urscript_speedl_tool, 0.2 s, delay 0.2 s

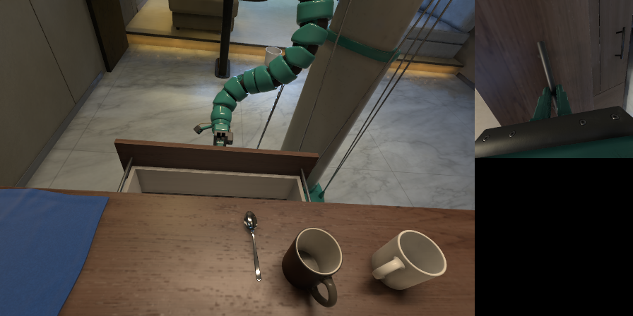R 14 611 540, 4 34 -94, -1 94 34, 12. Camera 704, 9 73 68, 99 -12 0

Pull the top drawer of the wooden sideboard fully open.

speedl(in_tool([-0.001, 0.074, -0.204, 0.00, 0.00, 0.00]), a=5)
rq_move(255)
